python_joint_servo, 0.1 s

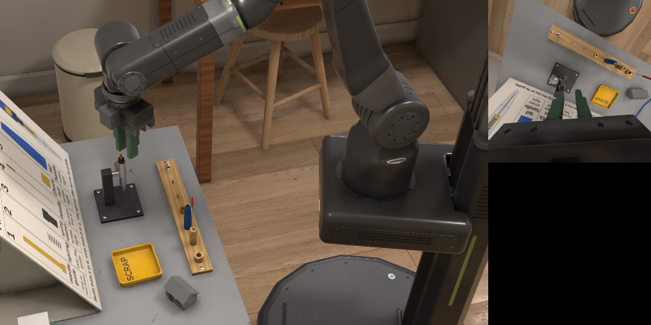R joints -22 34 81 0 65 150, 553 131 962, 0 0 -100, -78 62 0, 20. Torso joints 419. Camera 308 1238 1991, 2 -73 -69, -100 -7 5
arm.servo_j([-0.387, 0.595, 1.408, 0.003, 1.140, 2.626])
arm.gripper.move(0.020)
torso.move(0.419)

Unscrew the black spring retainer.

arm.servo_j([-0.358, 0.633, 1.380, 0.004, 1.131, 2.728])
